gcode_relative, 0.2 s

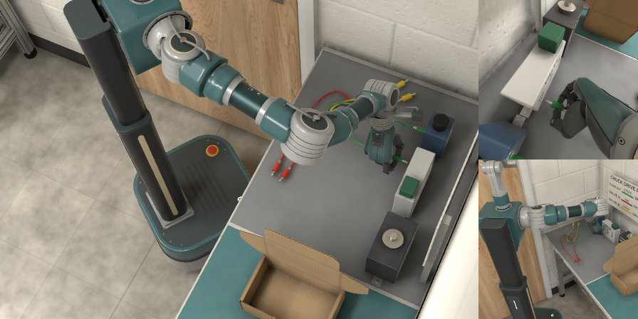R 471 -480 39, 41 -13 -90, -79 -55 -28, 3, tips 18 34 106, 18 58 108, 7 46 62, -10 44 56, -23 42 51. Base. Camera -145 -1154 1845, 13 44 -89, 88 -46 -10

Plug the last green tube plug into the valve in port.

G91 G1 X3.0 Y-4.0 Z0.3 A0.0 B0.0 C0.0 S0.0
